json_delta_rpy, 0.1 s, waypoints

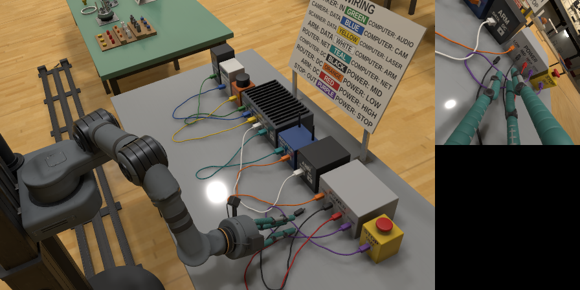R 590 -344 52, 90 10 -42, 42 4 91, 25. Base. Camera 241 -908 963, 23 70 -67, 90 -42 -12

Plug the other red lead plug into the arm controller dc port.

{"arm": {"position": {"x": 1.4, "y": 0.1, "z": -13.0}, "rotation": {"roll": -0.1, "pitch": -0.2, "yaw": -0.2}}, "base": {"forward": 0.0, "left": -0.7, "turn_left": 0.0}}
